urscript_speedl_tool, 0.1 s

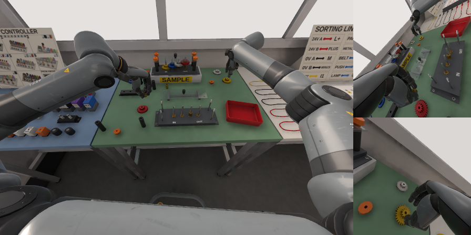R 320 390 663, 0 100 -1, 16 1 99, 33, tips 16 23 124, 26 72 125, 6 72 124, -13 40 67. L -136 323 389, -1 100 -1, -57 -1 -82, 6, tips 17 -35 124, 25 -59 125, 6 -56 125, -14 -43 56. Base. Camera 1252, 0 78 62, 100 0 0

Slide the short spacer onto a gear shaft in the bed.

speedl(in_tool([0.000, 0.000, 0.000, 0.00, 0.00, 0.00]), a=5) # right
rq_move(168) # right
set_thumb([0.000, 0.000, 0.000]) # right
set_index([0.000, 0.000, 0.000]) # right
set_middle([0.000, 0.000, 0.000]) # right
set_ring([0.000, 0.000, 0.000]) # right
speedl(in_tool([0.190, -0.106, -0.033, 0.00, 0.00, 0.00]), a=5) # left
rq_move(255) # left
set_thumb([0.000, 0.000, 0.000]) # left
set_index([0.000, 0.000, 0.000]) # left
set_middle([0.000, 0.000, 0.000]) # left
set_ring([0.000, 0.000, 0.000]) # left
set_base([0.000, 0.000, 0.00])
